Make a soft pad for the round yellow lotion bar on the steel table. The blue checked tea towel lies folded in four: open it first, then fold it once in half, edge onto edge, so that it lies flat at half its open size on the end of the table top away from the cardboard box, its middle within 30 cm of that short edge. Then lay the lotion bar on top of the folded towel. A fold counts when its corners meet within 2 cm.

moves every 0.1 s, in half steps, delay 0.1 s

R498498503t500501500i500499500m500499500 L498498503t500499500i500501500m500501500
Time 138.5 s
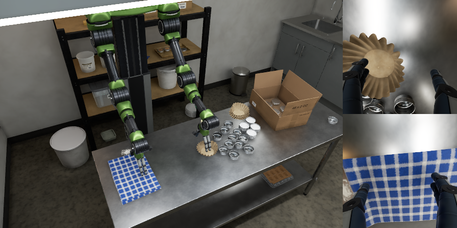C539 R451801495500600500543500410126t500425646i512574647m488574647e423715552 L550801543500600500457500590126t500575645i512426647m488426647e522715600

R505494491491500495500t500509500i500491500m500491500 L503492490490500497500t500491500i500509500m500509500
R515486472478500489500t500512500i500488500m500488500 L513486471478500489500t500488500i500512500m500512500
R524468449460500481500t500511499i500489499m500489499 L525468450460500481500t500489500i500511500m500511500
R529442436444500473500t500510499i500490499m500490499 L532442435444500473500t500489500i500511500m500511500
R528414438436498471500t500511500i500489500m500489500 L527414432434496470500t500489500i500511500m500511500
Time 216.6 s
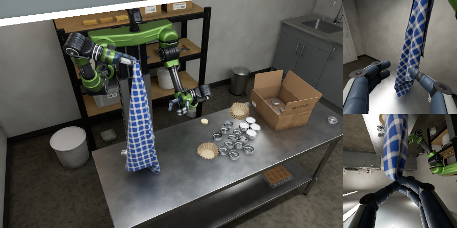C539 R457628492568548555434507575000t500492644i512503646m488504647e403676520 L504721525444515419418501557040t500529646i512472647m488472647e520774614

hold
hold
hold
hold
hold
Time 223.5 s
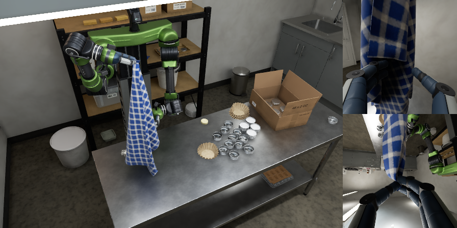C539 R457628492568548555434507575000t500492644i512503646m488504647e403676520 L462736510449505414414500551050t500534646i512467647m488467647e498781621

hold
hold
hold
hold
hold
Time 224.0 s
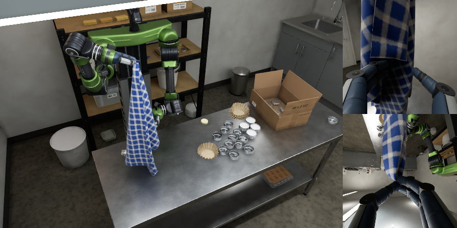C539 R457628492568548555434507575000t500492644i512503646m488504647e403676520 L462736510449505414414500551050t500534646i512467647m488467647e498781621

hold
hold
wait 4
L496484502487500522500
L493468500473498545500
L494460499470498554500
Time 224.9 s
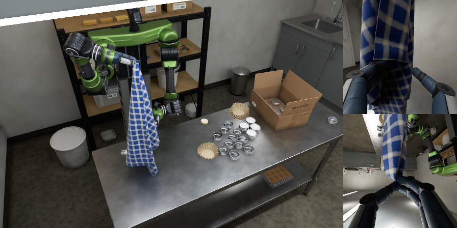C539 R457628492568548555434507575000t500492644i512503646m488504647e403676520 L461733510449495414414495551050t500534646i512467647m488467647e497782622

L496458502473502549500
L499464513480510533500
L499474525486520515500
L500480535492528498500
L500482542495532485500
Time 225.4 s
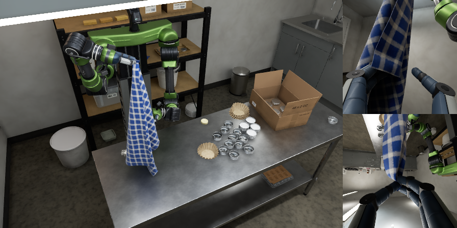C539 R457628492568548555434507575000t500492644i512503646m488504647e403676520 L460726513445473421421485560050t500534646i512467647m488467647e497782624

L504480544501534475500
L504478544505534468500
L505474538509530466500
L505472531512526465500
L505476522511518469500
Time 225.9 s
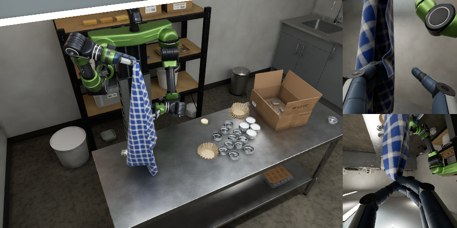C539 R457628492568548555434507575000t500492644i512503646m488504647e403676520 L460722521425489435435497576050t500534646i512467647m488467647e501778614

L505480515509512477500
L504488509507506485500
hold
hold
hold
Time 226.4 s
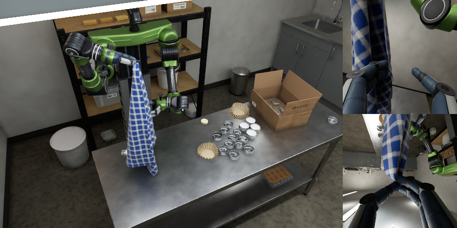C539 R457628492568548555434507575000t500492644i512503646m488504647e403676520 L460720522421500439439500579050t500534646i512467647m488467647e503774609

L501498503
hold
hold
hold
hold
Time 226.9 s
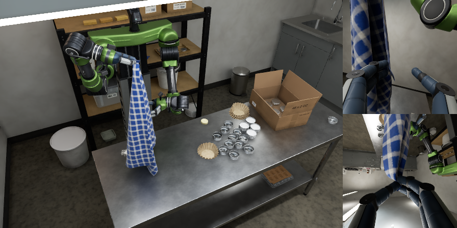C539 R457628492568548555434507575000t500492644i512503646m488504647e403676520 L460720522421500439439500579050t500534646i512467647m488467647e503774609

hold
hold
hold
hold
hold
